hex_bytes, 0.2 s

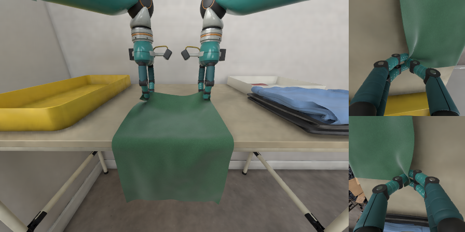R 101 111 394, -2 99 -14, 0 14 99, 0, tips 0 -6 146, 12 4 148, -12 5 147. L -88 110 394, 1 99 -13, -1 -13 -99, 0, tips 0 4 145, 12 -4 147, -12 -2 146. Base. Head 0 26. Camera 160, 0 43 90, 100 0 0

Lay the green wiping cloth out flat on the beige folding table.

800800800800800800FFF800800800800800800800800800800800800800800800FFF800800800800800800800800800A5D8007FA800800
